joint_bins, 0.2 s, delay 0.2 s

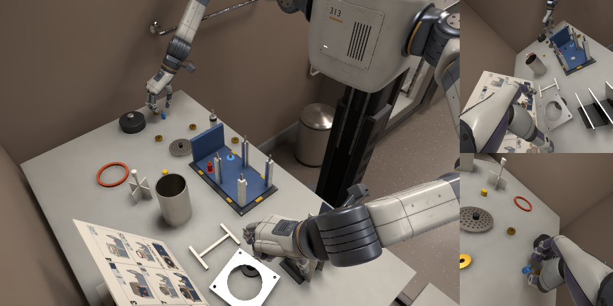R joints 2 94 -41 105 38 -18 59, 448 -506 934, 7 0 -100, 100 -5 7, 30, tips 15 24 124, 24 69 125, 6 69 125, -10 40 66, -21 39 59. L joints 78 40 -72 63 110 -76 -62, 646 227 1085, 0 0 -100, -17 99 0, 96, tips 15 12 123, 23 -106 124, 6 -106 125, -10 -41 66, -21 -39 60. Torso joints 808. Base. Camera 907 404 1678, -46 -53 -71, -73 68 -3

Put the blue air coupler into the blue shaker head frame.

128 124 127 125 125 128 128 78 128 128 128 128 128 128 128 128 128 128 128 128 128 128 128 128 128 128 128 128 128 128 255 128 128 128 128 128 128 128 128 128 128 128 128 128 128 128 128 128 128 128
